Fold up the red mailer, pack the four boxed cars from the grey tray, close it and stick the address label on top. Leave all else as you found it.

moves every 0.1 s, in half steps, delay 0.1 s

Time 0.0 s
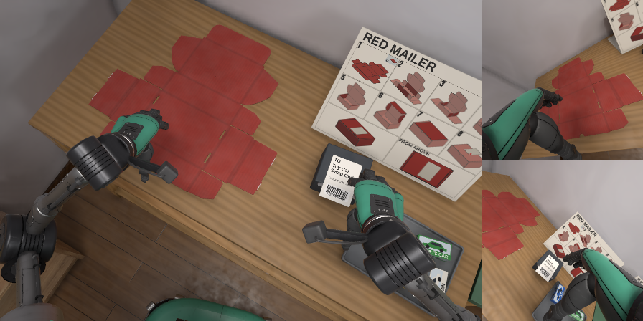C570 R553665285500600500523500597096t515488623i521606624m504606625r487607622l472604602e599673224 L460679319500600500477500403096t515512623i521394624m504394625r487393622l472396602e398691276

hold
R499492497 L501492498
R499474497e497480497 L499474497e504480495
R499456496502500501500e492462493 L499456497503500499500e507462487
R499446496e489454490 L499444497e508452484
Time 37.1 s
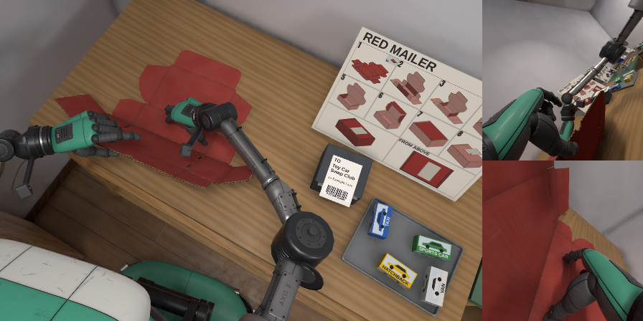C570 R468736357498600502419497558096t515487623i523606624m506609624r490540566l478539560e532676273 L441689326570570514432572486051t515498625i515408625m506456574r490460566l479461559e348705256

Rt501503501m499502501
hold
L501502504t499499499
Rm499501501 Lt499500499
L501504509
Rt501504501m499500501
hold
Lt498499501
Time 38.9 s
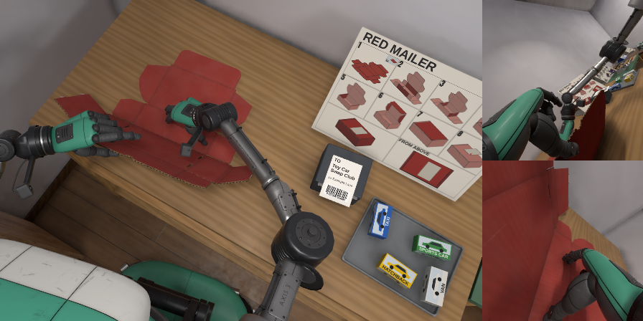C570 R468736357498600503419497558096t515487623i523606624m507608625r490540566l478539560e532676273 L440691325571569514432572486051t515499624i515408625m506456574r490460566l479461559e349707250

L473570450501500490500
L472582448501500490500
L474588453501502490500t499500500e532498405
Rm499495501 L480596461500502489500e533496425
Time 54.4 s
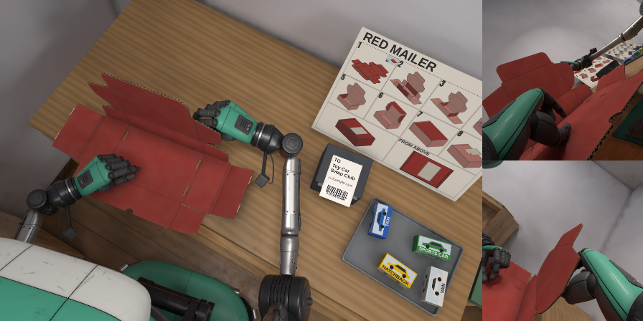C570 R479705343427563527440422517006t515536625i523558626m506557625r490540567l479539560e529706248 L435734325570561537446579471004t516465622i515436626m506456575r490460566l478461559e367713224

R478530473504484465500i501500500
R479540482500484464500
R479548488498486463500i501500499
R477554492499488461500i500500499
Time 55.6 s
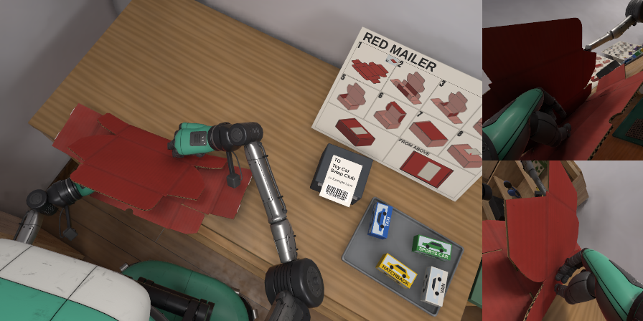C570 R468727336475595520403476494004t515536625i522553623m506557625r490540567l479539560e531699255 L435734325570561537446579471004t516466623i515436626m506456575r490460566l478461559e367713224

Ri503508503
Ri503509503
Ri504510503
hold
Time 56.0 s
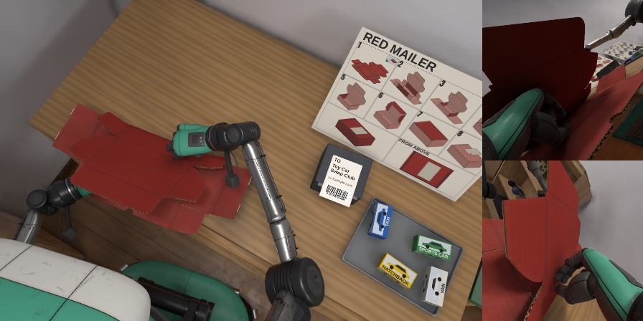C570 R468727336476595520403477493004t515536625i522553624m506557625r490540567l479539560e531699255 L435734325570561537446579471004t516465623i515436626m506456575r490460566l478461559e367713224

Ri504511504
Ri504511504
R501518498495502502500i504512504
R504510506490508511500i505513504
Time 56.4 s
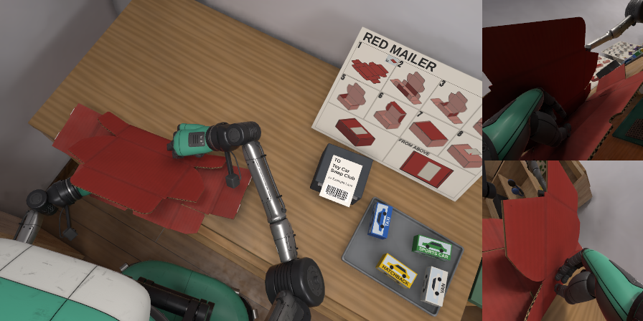C570 R469727337475595520403475495005t515536625i523554625m506557625r490540567l479539560e531699255 L435734325570561537446579471004t516465623i515436626m506456575r490460566l478461559e367713224

R509502512489512519500
R514492514493512525500i504513503
R515486518494514523500 Lt501540501
R516484527489516517500
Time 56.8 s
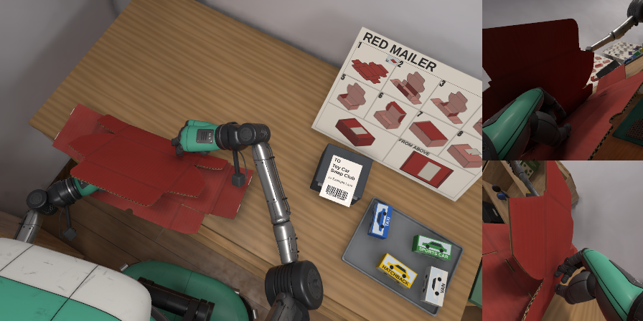C570 R471725339463591517408462504010t515536625i527565628m506557625r490540567l479539560e531701254 L435734325570561537446579471004t516465623i515436626m506456575r490460566l478461559e367713224

R516490533483518513500i500502500
R518494538481518510500i499499499
R517500540483518511500i498496499
R517502540483518511500i498495499
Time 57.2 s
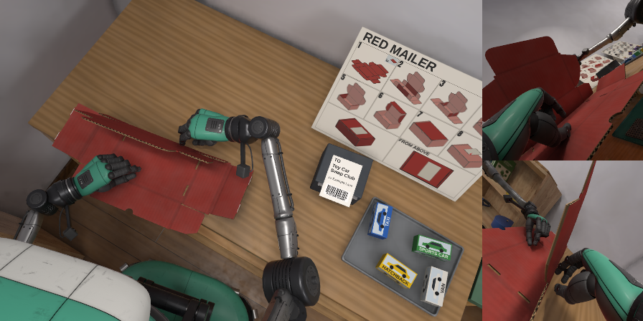C570 R475723346457589511413455522010t515536625i526564627m506557625r490540567l479539560e529699257 L435734325570561537446579471004t517465622i515436626m506456575r490460566l478461559e367713224

R517508540483518511500i498494499
R516514540482518508500i499495499
R535514521489520507500i499496499e512496496
R567500486500524500500
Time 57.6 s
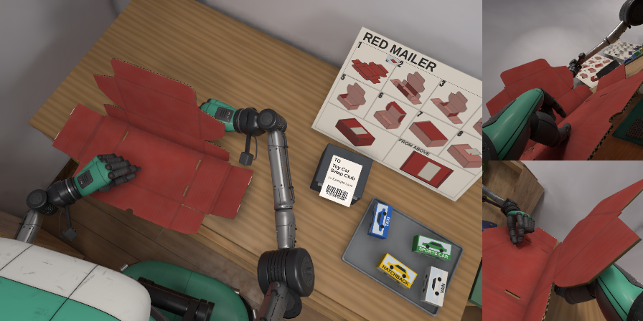C570 R478725352453588507419453535007t515536625i524559626m506557625r490540567l479539560e528697261 L435734325570561537446579471003t517465622i515436626m506456575r490460566l478461559e367713224

R598492459508526494500 Lt500541502
R605488450511528493500 Lt499540502
R597490448511526493500t500495500i500505500m500506500
R582494436508524490500t500491500i500509500m500510500
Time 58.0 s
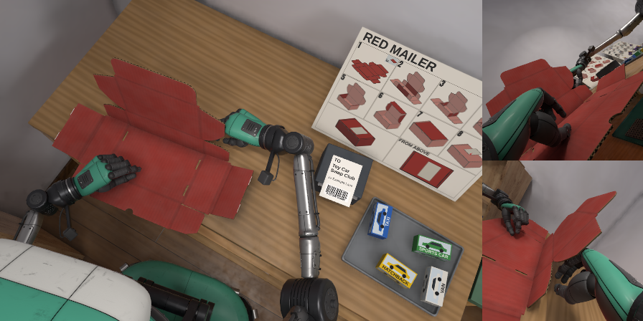C570 R500722341460589524426454548011t515534625i524560626m506560625r490540567l479539560e541701242 L435734325570561537446579471004t516465623i515436626m506456575r490460566l478461559e367712224

R550498420505520485500 L494518498
R505504404500514481500 L482500491
R470504394497506478500 L461482478499502502500t500540501
R455500388498504476500 L443464458500506500500
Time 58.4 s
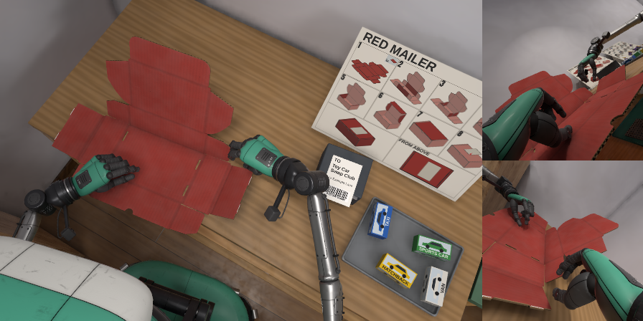C570 R502723322475593527425464555025t515527625i524567626m506567625r490540567l479539560e551701220 L431730322570562536445579472020t516481626i515436626m506456575r490460566l478461559e365711221

R440500419496498475500t500496500i500504500m500504500 L439468440501514498500t499529499
R417508477494490476500t500490500i500509500m500509500 L447486422501524498500t499517499
R399514527489486477500t500486500i500514500m500514500 L457504412501530496500t499502500e475464463
R390514548489484477500t500486500i500514500m500514500 L461516407499532496500t500493501e477464468
